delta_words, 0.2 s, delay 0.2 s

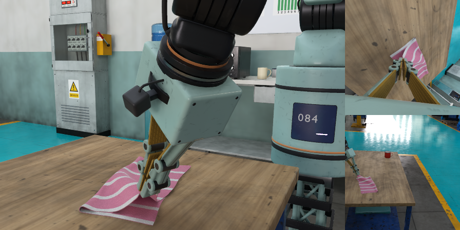R -36 209 510, -26 84 49, -47 -55 69, 2. Camera 1026, 0 18 98, 100 0 0

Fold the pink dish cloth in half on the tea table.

R right 6 down 37 near 10 cw 2 tipleft 3 open 1
